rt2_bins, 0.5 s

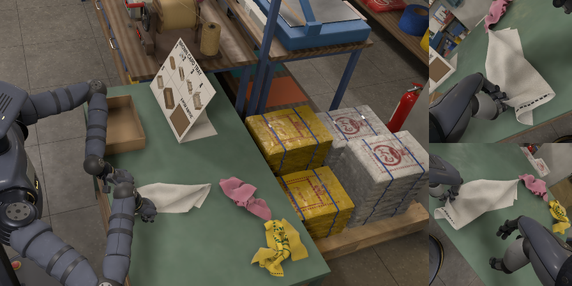R 428 -176 947, -23 -8 -97, 91 33 -24, 46, tips 15 16 125, 24 77 125, 6 78 126, -10 40 66, -22 39 60. L 420 16 857, -4 0 -100, -100 -4 4, 0, tips 15 -40 125, 26 -51 126, 6 -51 125, -10 -40 60, -21 -40 54. Base. Camera 226 -1037 2270, 33 62 -72, 93 -36 11

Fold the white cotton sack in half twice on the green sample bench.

0 128 128 128 128 128 128 133 128 128 128 128 128 128 128 128 128 128 128 128 128 128 128 128 140 164 128 128 128 255 128 128 128 128 129 127 128 129 127 127 127 126 128 127 126 128 128 128
